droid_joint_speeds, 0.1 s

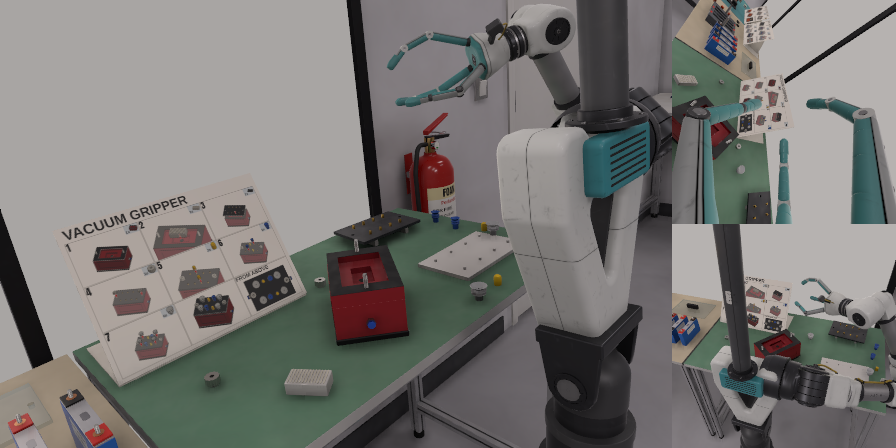R joints 49 56 8 136 -80 72 -105, 398 -91 421, 55 80 -25, 80 -43 42, 78, tips 0 -45 199, 39 23 199, -39 23 199. Torso joints 306. Base. Camera -274 650 517, 74 -59 -33, -66 -74 -13

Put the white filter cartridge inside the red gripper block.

[0.48, -0.05, -0.86, 0.08, 0.04, -0.16, -0.09, 0.55, 0.000, 0.000, 0.000, 0.000, 0.000, 0.000, 0.000, 0.000, 0.000, 0.001, 0.000, 0.000, 0.00]
